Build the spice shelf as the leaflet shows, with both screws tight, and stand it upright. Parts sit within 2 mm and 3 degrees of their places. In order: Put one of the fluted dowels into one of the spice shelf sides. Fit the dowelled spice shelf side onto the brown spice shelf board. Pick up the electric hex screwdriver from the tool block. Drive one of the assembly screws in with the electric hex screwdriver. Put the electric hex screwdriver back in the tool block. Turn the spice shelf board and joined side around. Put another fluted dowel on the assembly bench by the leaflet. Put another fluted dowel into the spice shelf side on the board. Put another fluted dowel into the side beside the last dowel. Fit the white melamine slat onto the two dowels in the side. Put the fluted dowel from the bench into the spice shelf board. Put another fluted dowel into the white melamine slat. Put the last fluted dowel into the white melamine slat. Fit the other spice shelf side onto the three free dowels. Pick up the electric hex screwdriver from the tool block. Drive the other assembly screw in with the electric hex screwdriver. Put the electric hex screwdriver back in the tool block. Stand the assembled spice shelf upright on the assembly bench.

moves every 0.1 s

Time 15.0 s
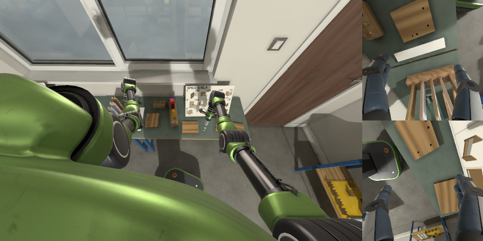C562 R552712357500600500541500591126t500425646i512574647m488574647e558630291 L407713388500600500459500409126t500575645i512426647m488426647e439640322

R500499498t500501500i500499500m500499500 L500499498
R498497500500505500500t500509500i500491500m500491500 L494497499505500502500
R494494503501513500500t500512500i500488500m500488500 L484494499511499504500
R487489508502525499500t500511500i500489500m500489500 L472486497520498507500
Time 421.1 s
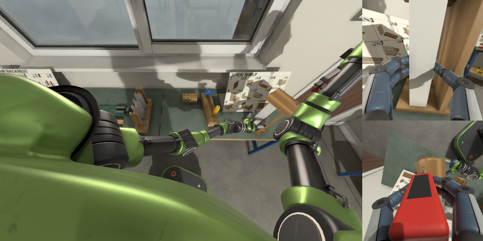C562 R657602346500600500411500454035t500474645i512526645m488527646e605609290 L631675348583500556556501417041t500528644i512469646m488470646e504641294

hold
hold
hold
hold
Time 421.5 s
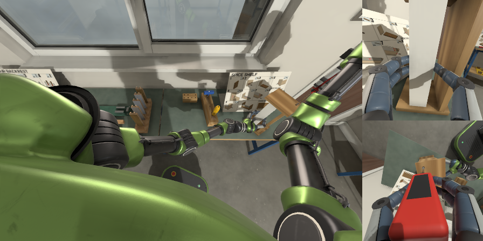C562 R657602346500600500411500454035t500474645i512526645m488527646e605609290 L631675348583500556556501417041t500527644i512469646m488469646e504641294

hold
hold
hold
hold
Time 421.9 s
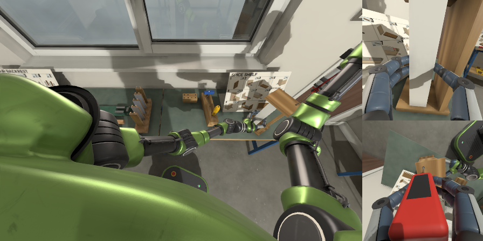C562 R657602346500600500411500454035t500474645i512526645m488527646e605609290 L631675348583500556556501417041t500527644i512469646m488469646e504641294

hold
hold
hold
hold
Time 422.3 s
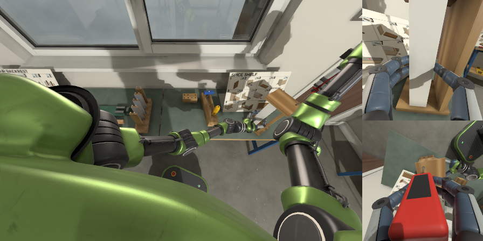C562 R657602346500600500411500454035t500474645i512526645m488527646e605609290 L631675348583500556556501417041t500527644i512469646m488469646e504641294

hold
hold
hold
hold
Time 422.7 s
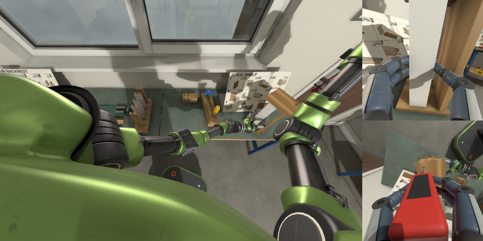C562 R657602346500600500411500454035t500474645i512526645m488527646e605609290 L631675348583500556556501417041t500527644i512469646m488469646e504641294

Lt500465485i500534488m500534486
hold
hold
R499502499
hold
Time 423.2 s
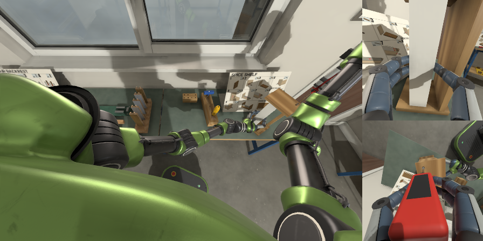C562 R657602346500600500411500454035t500474645i512526645m488527646e605609290 L631675348583500556556501417041t500528644i512469646m488469646e504641294

hold
hold
R499503499
hold
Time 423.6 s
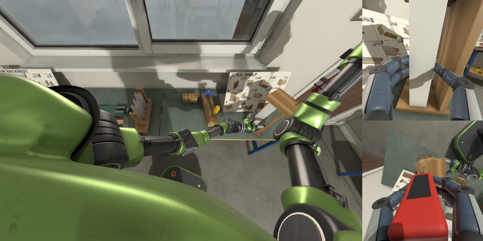C562 R657603346500600500411500454035t500474645i512526645m488527646e605609290 L631675348583500556556501417041t500528644i512469646m488469646e504641294

hold
R499504498
hold
Ri500470489
